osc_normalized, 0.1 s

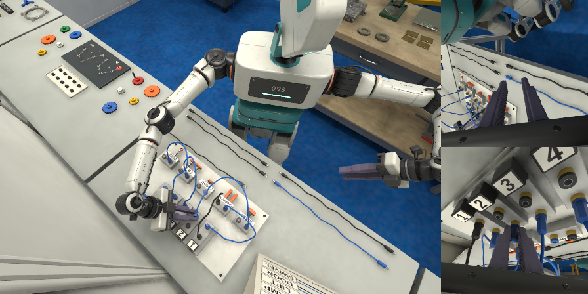R 575 -225 920, -16 62 -77, -97 -24 1, 14. L 345 290 1029, -14 -64 -76, 20 73 -65, 28. Base. Camera 737 -93 1767, -48 -9 -87, -19 98 0

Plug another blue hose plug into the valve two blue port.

[-0.005, -0.002, 0.000, 0.000, 0.000, 0.000, 0.54, 0.000, 0.000, 0.000, 0.000, 0.000, 0.000, 0.57, 0.000, 0.000, 0.000]
